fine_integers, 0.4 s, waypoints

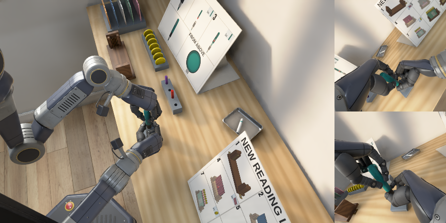R 403 275 848, -7 94 -34, 100 8 0, 0, tips 17 37 123, 16 57 125, 6 45 62, -10 43 56, -22 42 51. L 405 267 903, 0 1 -100, -99 16 0, 8, tips 18 -35 123, 25 -56 124, 11 -60 125, -10 -42 56, -22 -42 51. Base. Camera 484 -205 1666, -1 54 -84, 100 -7 -6
40285,27458,84844,-13970,-15063,-9753,0,1698,3686,12343,1621,5669,12457,636,4502,6204,-974,4304,5613,-2159,4158,5118,40452,26714,90320,-20329,23887,103,783,1800,-3538,12348,2455,-5597,12431,1102,-6045,12486,-997,-4204,5616,-2171,-4170,5092,0,0,0

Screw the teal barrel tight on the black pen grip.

40353,26947,84831,-14018,-15023,-9754,0,2050,6555,10957,2265,2667,10761,631,4510,6205,-1021,4276,5543,-2167,4207,5068,40431,26556,90343,-11526,29258,-49,0,1500,-5761,11447,2163,-4802,12036,556,-4901,11975,-1016,-4326,5569,-2125,-4148,5133,-14,-2,-2
